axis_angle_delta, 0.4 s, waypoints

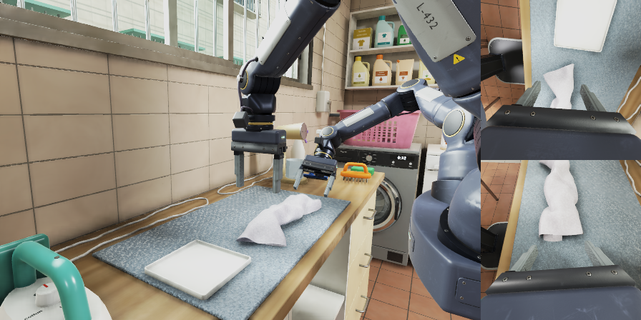R 473 -239 43, 7 68 -73, 100 0 10, 95. L 475 145 144, 0 -1 -100, 100 0 0, 80. Base. Camera 187 697 305, 51 -84 -17, -86 -52 1

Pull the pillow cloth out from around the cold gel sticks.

right position: 0.0 0.0 -0.8; rotation: 0.97 -0.23 0.06 2.0
left position: 0.0 0.0 0.0
base: 0.0 0.0 0.0
